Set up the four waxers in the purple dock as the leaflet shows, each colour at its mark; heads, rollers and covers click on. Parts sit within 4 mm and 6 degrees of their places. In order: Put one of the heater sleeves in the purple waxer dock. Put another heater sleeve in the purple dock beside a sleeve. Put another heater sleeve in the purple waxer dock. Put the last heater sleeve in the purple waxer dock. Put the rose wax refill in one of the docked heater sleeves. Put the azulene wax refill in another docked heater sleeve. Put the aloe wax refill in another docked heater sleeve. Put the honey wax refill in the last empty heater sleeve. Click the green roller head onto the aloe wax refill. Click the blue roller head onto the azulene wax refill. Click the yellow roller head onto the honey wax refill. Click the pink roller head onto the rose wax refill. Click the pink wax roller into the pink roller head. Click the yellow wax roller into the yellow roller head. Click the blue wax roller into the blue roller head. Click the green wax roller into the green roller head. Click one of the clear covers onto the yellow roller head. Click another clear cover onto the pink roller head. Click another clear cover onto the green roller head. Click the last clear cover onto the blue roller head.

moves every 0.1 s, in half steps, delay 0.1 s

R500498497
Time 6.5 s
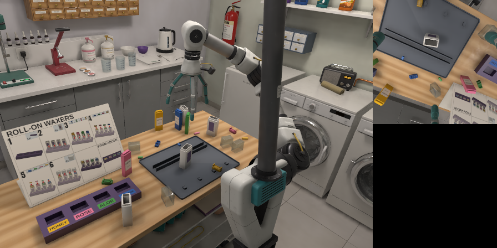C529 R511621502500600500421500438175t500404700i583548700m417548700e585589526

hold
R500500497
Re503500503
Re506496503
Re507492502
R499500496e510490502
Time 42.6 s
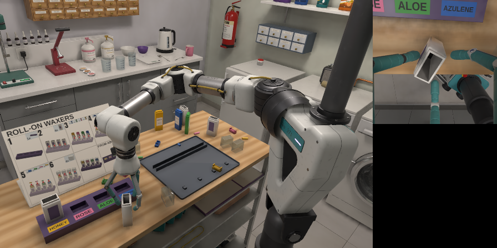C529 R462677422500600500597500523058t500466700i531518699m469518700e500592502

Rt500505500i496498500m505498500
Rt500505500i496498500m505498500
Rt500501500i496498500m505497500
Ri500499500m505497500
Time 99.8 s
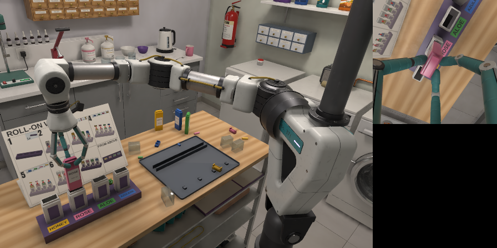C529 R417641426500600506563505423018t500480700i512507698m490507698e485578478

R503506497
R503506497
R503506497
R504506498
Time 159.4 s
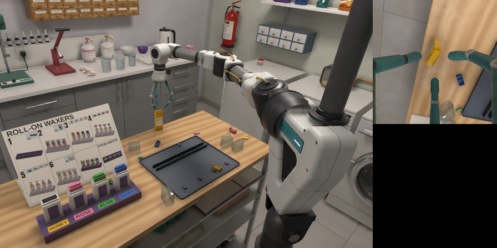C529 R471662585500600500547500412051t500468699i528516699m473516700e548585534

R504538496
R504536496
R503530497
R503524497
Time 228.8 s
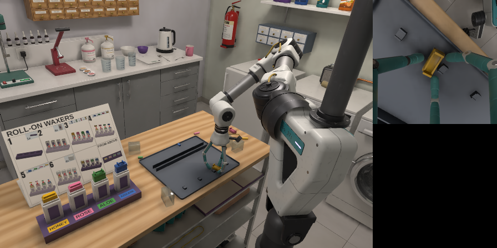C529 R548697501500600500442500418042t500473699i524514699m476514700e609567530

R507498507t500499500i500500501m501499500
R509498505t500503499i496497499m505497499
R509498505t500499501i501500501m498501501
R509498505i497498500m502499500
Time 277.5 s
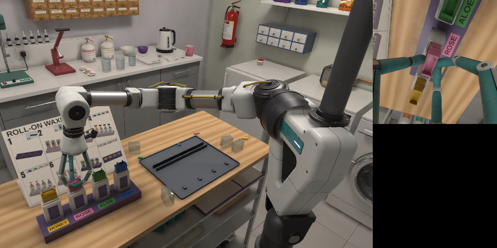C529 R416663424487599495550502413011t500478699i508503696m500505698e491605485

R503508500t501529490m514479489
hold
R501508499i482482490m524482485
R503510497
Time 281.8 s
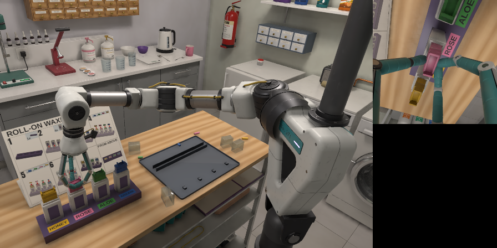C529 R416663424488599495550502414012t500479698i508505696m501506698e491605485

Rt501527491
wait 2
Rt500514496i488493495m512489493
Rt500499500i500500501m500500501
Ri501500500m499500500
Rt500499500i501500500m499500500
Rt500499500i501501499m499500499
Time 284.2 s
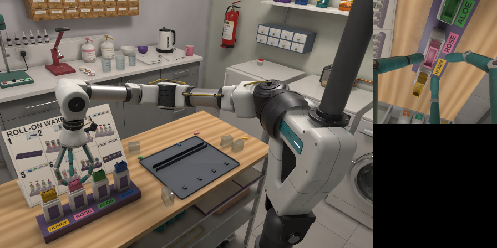C529 R417655425488599495552502415039t500474699i522513699m478513699e491603486

R545466557504468498500i503502502m496502502
R553482567504462496500
R556490569504458496500
R556492569505458494500
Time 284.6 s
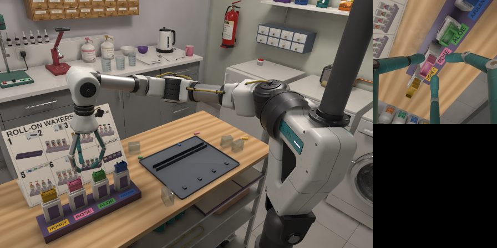C529 R425649435490599495568503427039t500474699i522513700m477513700e496600495

R557492571505458494500
R557492571507458495500
R557492571505458494500
R556492569505458494500
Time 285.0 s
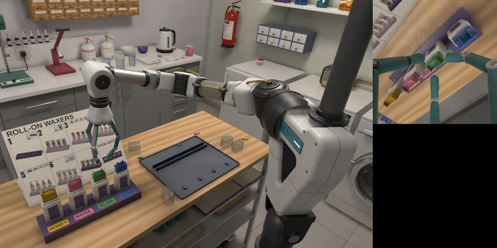C529 R435649449494600496585503448039t500474699i522513700m477513700e504598505

R555490571504458496500
R555490571504458496500
R556490572506460497500t500502501i498498500m503499500
R556494569506460497500t500503499i495497498m506497498
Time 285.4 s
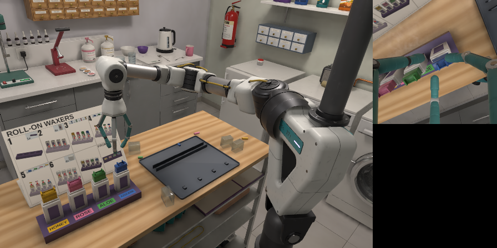C529 R445647462497600498596502472039t500474699i522513700m477513700e514596515

R556498569504458496500t500511497i485491495m516491495
R553502569503458497500t500501500i500500501m500500501
R553506569501458499500i504502502m495503502
R552508571500458500500
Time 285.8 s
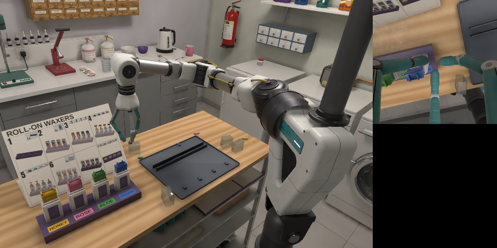C529 R454648475499600500600501498024t500480698i515509698m485509698e525593524

R552510568500458500500
R552510571500458500500i501501500
R552510568500458500500
R553508569500458500500
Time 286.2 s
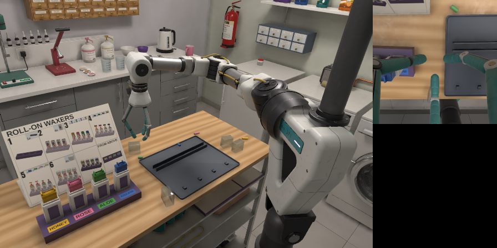C529 R463650488499600499597501524034t500477699i520512700m479512700e539588531

R553508569500458500500
R552508568500458500500
R552508568500458500500
R552508568500458500500
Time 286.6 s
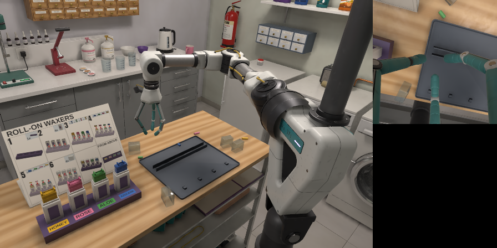C529 R472652500499600499587501549034t500477699i520512700m479512700e554581536

R553510569500458500500
R552508571500458500500
R553508569500458500500
R552508571501458501500e561470498
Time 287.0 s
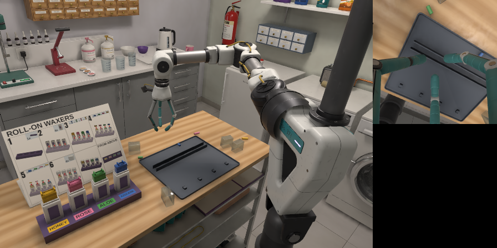C529 R482654513499600499571501570034t500477699i520512700m479512700e567573537

R553508569501458501500
R553508569501458501500
R553508569500460500500
R550510570500460500500
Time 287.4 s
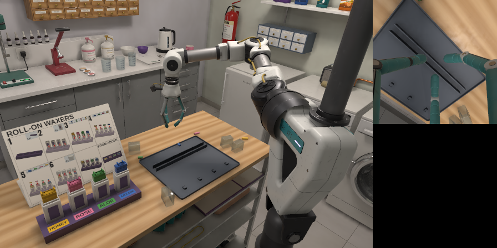C529 R491656526499600499550501586034t500477699i520512700m479512700e579568536

R550512570501458499500
R549518571501458499500
R548522570501458501500
R546528571500458500500e527504497
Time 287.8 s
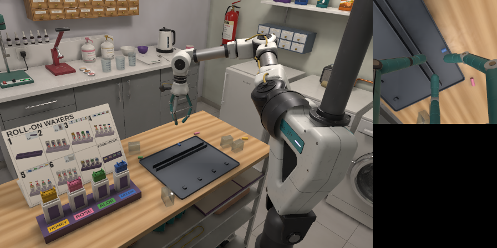C529 R500659539500600499527501596034t500477699i520512700m479512700e587564535

R545530570500458500500e523510499
R543532571500458500500
R543534571501458501500
R546532571501458501500
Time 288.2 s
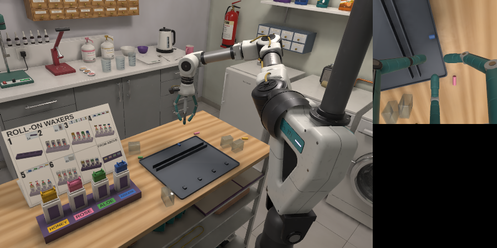C529 R508665553500600499500501600034t500477699i520512700m479512700e592564534

R546532571501456501500
R546532571500456500500
R546532571501458499500
R543532571503458500500
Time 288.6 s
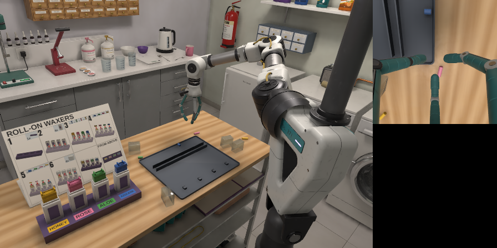C529 R517672566500600498474501596034t500477699i520512700m479512700e594565534

R542534567501460501500
R534542555501466501500e490534508
R526550540501476501500e485536508
R514552523503486500500
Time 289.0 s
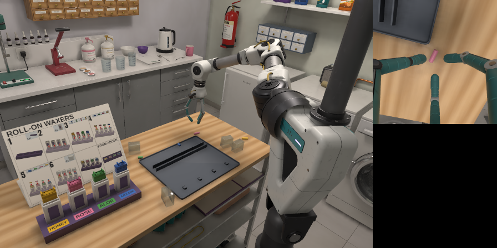C529 R524679578499600499452501588034t500477699i520512700m479512700e595569535

R509548511
R503536500501496499500
R503526497
R501514496
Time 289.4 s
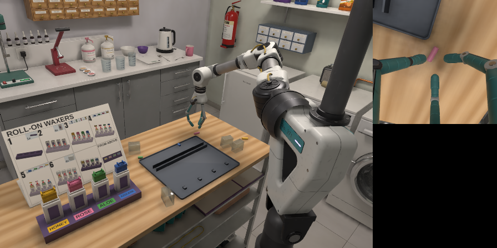C529 R525688580500600499448501585034t500477699i520512700m479512700e592572536

R500506497
hold
R500498497
hold
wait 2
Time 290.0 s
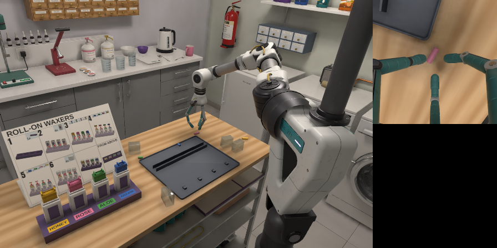C529 R525689580500600500448500585034t500477699i520512700m479512700e591573536

hold
R498498496
R497498494
hold
hold
R501496496
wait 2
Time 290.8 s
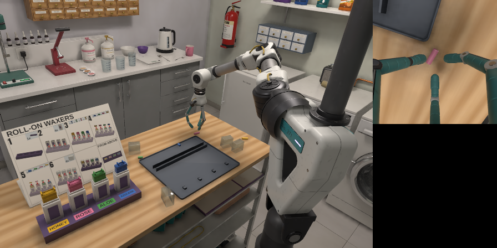C529 R525689580500600500447500585034t500477699i520512700m479512700e591573536

R501502496
R501506496
R503510494
R503510494
R503510494
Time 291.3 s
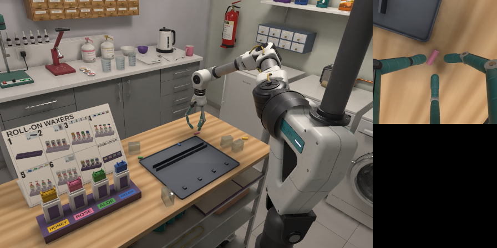C529 R525691580500600500448500585034t500477699i520512700m479512700e591573536

R501510493
R500508494
R501508496
R500508497
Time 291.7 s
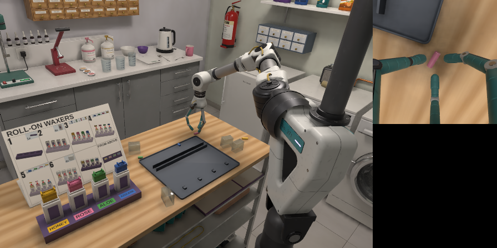C529 R525693579500600500447500585034t500477699i520512700m479512700e590574536

R501510499
R500510497
R500508497
R500508497
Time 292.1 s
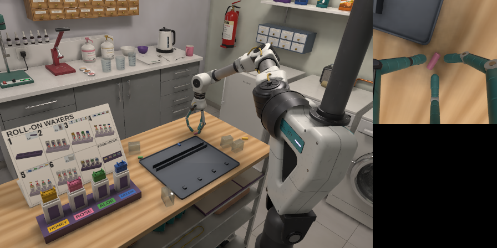C529 R525695579500600499448501585034t500477699i520512700m479512700e589575536

R501508496
R501508496
R501504496
R500502497
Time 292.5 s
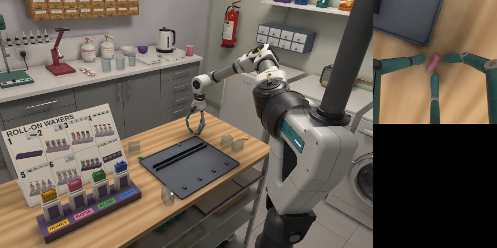C529 R525697579500600500447501585034t500477699i520512700m479512700e588575536

R500502497
hold
R503502497
hold
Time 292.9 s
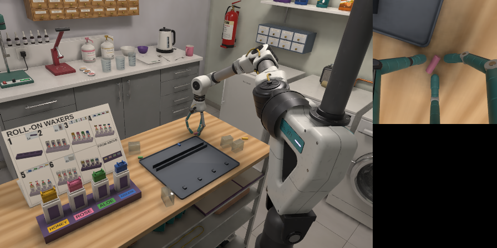C529 R525698579500600500447500585034t500477699i520512700m479512700e588576537

R503502497
hold
R500496497
hold
hold
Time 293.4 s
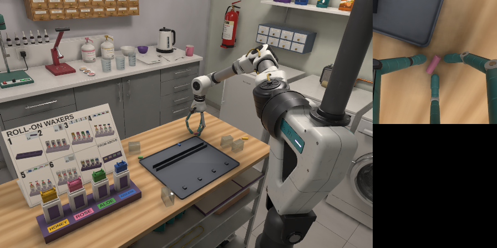C529 R525699579500600500447500585034t500477699i520512699m480512699e588576537

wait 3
R501496496t500502500i499499500m502499500
R501494496t500505500i496498500m504497500
Rt500505500m504497500
Rt500505500i496498500m504497500
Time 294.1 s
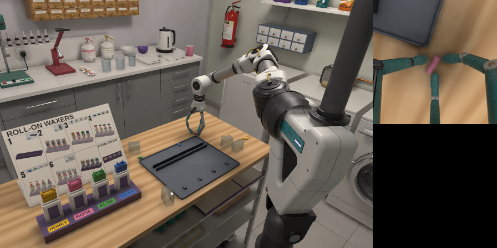C529 R525698579500600500447500585028t500481699i518511699m482510700e588576537

Rt500505500i496498500m505498500
Rt500505500i496497500m505498500
Rt500505500i496497500m505498500
Rt500501500i496497500m504497500
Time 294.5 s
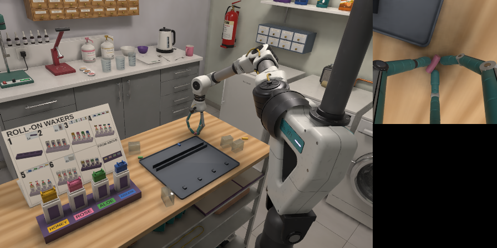C529 R525698579500600500447500585017t500486700i514508700m487508700e588575537

Ri495497500m505496500
Rt500499500i495497500m505496500
Ri495497500m505496500
Ri495497499m506496499
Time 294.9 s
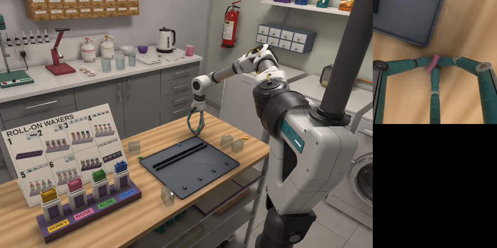C529 R525698579500600500448500585011t500485700i509506700m492505700e588575537

Ri495497499m506496499
Ri495497499m504497499
Rt500506498i495497498m505496497
Rt500510497i491494496m511493495
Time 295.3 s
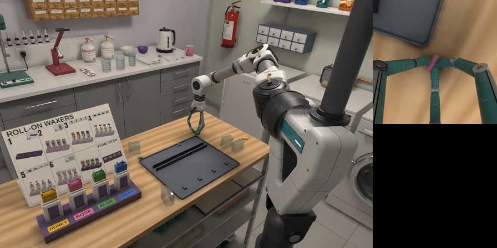C529 R525698579500600500448500585006t500484700i506504700m495503700e588575537

Rt500512496i488493495m513492494
Ri489493495m513492494
hold
hold
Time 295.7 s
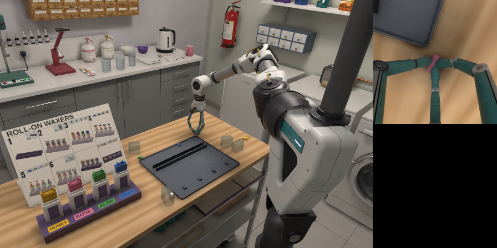C529 R525698579500600500448500585004t500486699i505504699m496504700e588575537

R501494496
R501492496
R503490497
R500490497
R500490497
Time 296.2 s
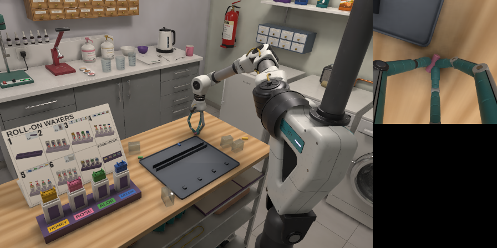C529 R525698579500600500448500585004t500486699i505504699m496504700e588575536

hold
R501490496
R503488497
R503486497
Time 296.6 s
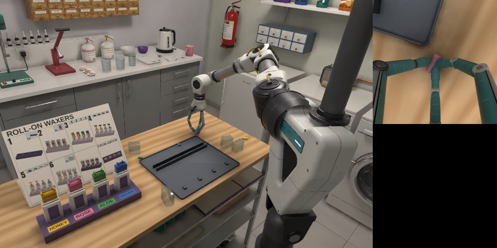C529 R525697579500600500448500585004t500486699i505504699m496504700e588575536

R501486496
hold
hold
hold
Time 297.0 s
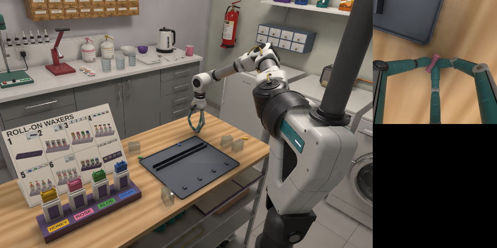C529 R525695579500600500448500585004t500486699i505504699m496504700e589574536

R500476492
R495454485
R490424472
R481408461
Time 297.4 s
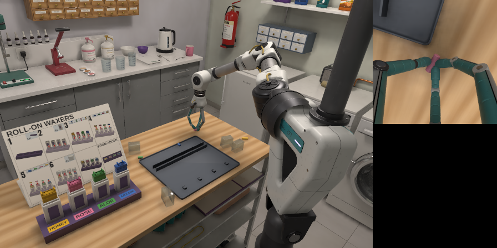C529 R525690578500600500448500585004t500486699i505504699m496504700e591572536

R469410445
R455424430e503486497
R446440416500498500500
R437450411
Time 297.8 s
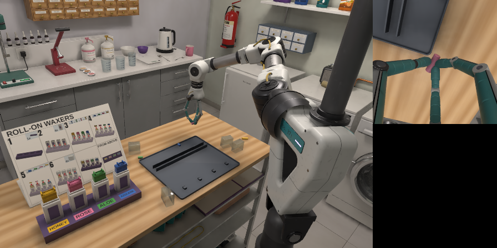C529 R519675568500600500447500585004t500486699i505504699m496504700e595566534

R436456407
R433458404499498499500
R434458403499496499500
R434458406
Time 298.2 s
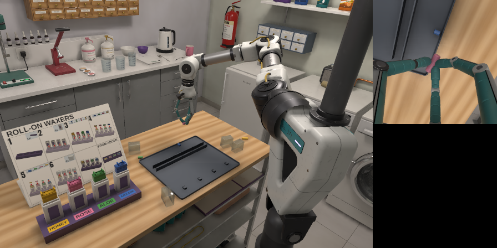C529 R507667552500600500446500584004t500486699i505504699m496504700e591565535

R434460403499496501500e454522509
R433458404
R433458404
R433458404500498500500
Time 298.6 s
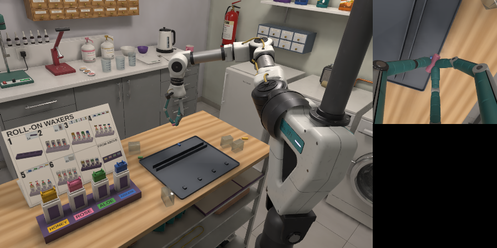C529 R494660535499600500444500583004t500487699i505504699m496504700e584568536

R433460404500496500500
R433460404
R434460406
R434464406500498500500
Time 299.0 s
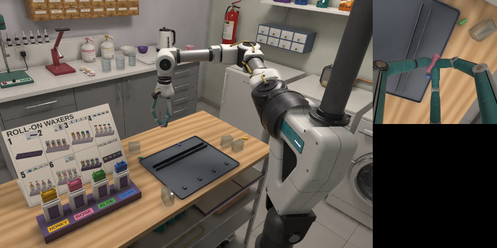C529 R482653518500600500443500582004t500487699i505504699m496504700e571573537

R434472403500496500500
R433480402
R432488399500496500500
R432492399
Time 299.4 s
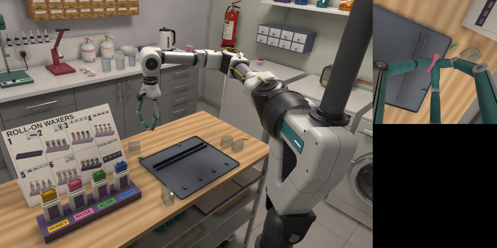C529 R469649501500600500441500581004t500487699i505504699m496504700e554581536

R435496399500496500500
R434494397e401532457
R437494397500496503500
R434494397
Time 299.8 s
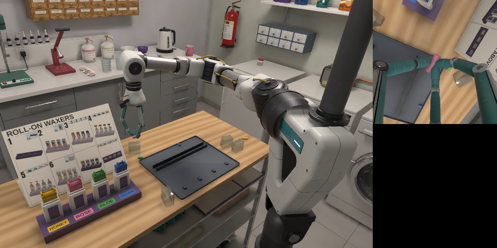C529 R457648483500600500440500580004t500487699i505504699m496504700e534590529

R434494397501496501500
R432494399
R434494397500496500500
R435496399
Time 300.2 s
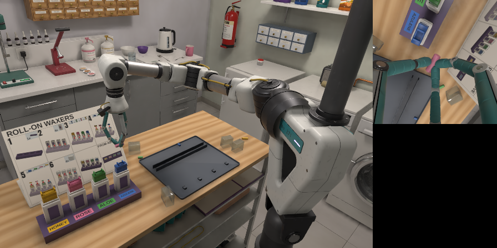C529 R444648464500600500438500579004t500487699i505504699m496504700e516594517

R437496400500496503500
R437494400
R435498401500496503500
R436502404
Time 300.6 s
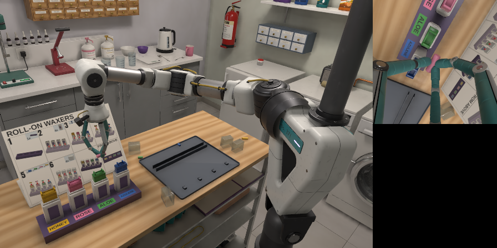C529 R432647446500600500437500577004t500487699i505504699m496504700e501595503

R439518415
R444526428
R455532446
R465528461
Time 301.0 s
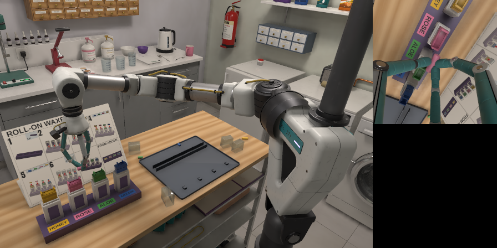C529 R420651432500600500436500577004t500487699i505504699m496504700e490595487

R477522474
R486514482
R492508490
R495502493
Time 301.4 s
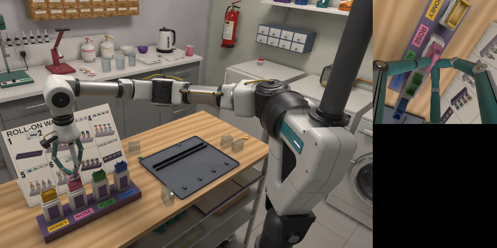C529 R415655427500600500436500577004t500487699i505504699m496504700e487597480

hold
hold
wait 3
R504498498
R506498500
